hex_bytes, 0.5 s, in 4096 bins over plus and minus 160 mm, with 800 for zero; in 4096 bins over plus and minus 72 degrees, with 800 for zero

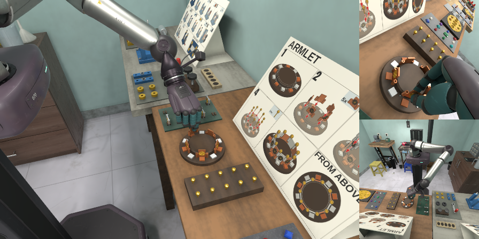R 7 475 531, 3 100 -5, 44 -6 -89, 0, tips 15 41 125, 16 55 126, 6 46 63, -10 42 56, -22 42 51. Base. Camera 525, -4 64 77, 100 7 0

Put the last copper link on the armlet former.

7FD7FA8577E27FD7E4FFF800800800800800800800800800800800800800800800800800800
